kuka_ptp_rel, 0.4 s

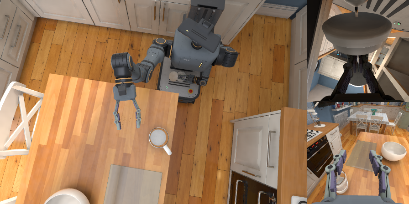R joints 120 12 51 23 -99 -9, 595 -270 1337, 93 24 -26, 25 -97 0, 58. L joints -44 -5 89 70 -85 68, 61 -34 374, -13 -96 -24, 92 -2 -39, 4. Torso joints 390. Camera 625 -173 2062, -17 -3 -98, -16 99 0

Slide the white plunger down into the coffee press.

L: PTP_REL {A1 -0.26, A2 0.72, A3 3.20, A4 1.29, A5 -0.39, A6 -8.14}
L: GRIP(0.0)
